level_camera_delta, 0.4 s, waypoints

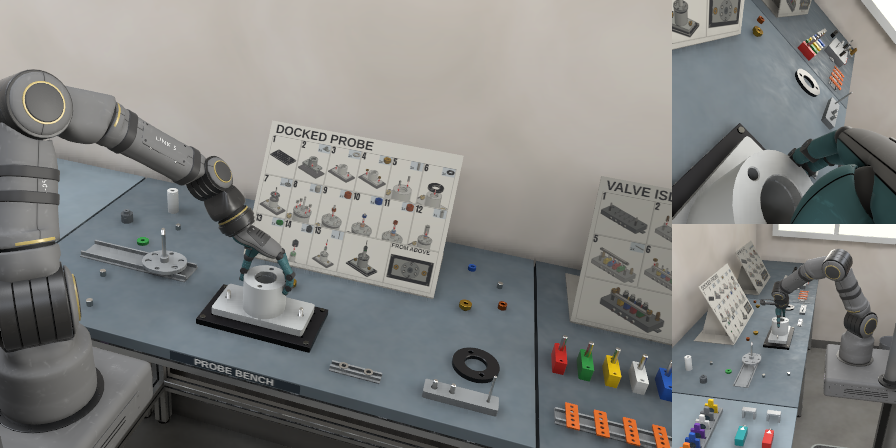R -68 655 950, 0 100 -1, 96 0 -29, 74, tips 12 -4 105, 18 84 106, 3 82 106. Base. Camera 1592, 5 48 87, 100 -9 0

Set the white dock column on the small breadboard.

R500505500501499500486t500510501i499493501m500494500 B499500500
